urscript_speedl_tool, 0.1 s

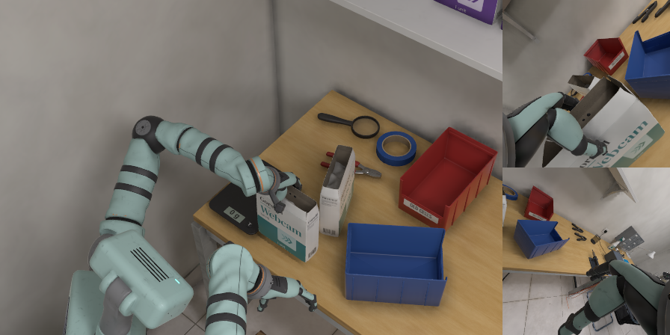R -24 1343 774, 0 100 0, 100 0 6, 81, tips 13 -10 103, 18 89 104, 3 89 105. L -15 1467 1134, -1 100 0, -65 0 -76, 49, tips 13 -7 105, 18 -68 106, 4 -69 105. Camera 1674, -5 76 65, 100 7 0

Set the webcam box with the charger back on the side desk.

speedl(in_tool([0.000, 0.000, 0.000, 0.00, 0.00, 0.00]), a=5) # right
rq_move(0) # right
set_thumb([0.000, 0.000, 0.000]) # right
set_index([0.000, 0.000, 0.000]) # right
set_middle([0.000, 0.000, 0.000]) # right
speedl(in_tool([0.086, 0.019, 0.106, 0.00, 0.00, 0.00]), a=5) # left
rq_move(148) # left
set_thumb([0.000, 0.000, 0.000]) # left
set_index([0.000, 0.000, 0.000]) # left
set_middle([0.000, 0.000, 0.000]) # left
